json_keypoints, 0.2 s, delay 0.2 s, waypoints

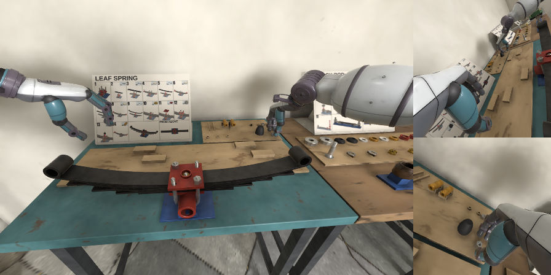R 894 -362 39, 0 0 -100, 100 -6 0, 26, tips 21 35 153, 34 80 154, 9 82 154. L 718 298 170, 17 -20 -97, -63 73 -26, 57, tips 21 -19 153, 30 -97 155, 6 -96 155. Base. Head -4 31. Camera 271 -6 388, 85 -6 -52, -7 -100 0
{"right": {"points": [894.4, -361.9, 159.3, 870.9, -360.6, 39.4, 917.2, -363.4, 39.3], "thumb": [21.2, 34.6, 152.9], "index": [33.7, 80.5, 154.2], "middle": [8.7, 82.3, 154.3]}, "left": {"points": [698.0, 321.7, 285.3, 694.2, 326.1, 159.4, 742.6, 269.7, 179.6], "thumb": [21.3, -19.0, 152.9], "index": [29.9, -96.7, 154.8], "middle": [5.8, -96.1, 154.7]}, "base": [0.0, 0.0, 0.000], "head": [-0.070, 0.542]}

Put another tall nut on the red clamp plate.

{"right": {"points": [896.0, -362.3, 148.7, 872.5, -360.9, 28.7, 918.8, -363.8, 28.6], "thumb": [21.6, 34.4, 153.5], "index": [33.7, 81.4, 155.0], "middle": [8.9, 81.2, 154.9]}, "left": {"points": [697.8, 321.6, 285.7, 694.1, 325.9, 159.9, 742.4, 269.8, 179.9], "thumb": [21.3, -19.3, 152.8], "index": [29.8, -97.6, 154.5], "middle": [5.8, -96.0, 154.7]}, "base": [-0.1, -0.1, 0.000]}
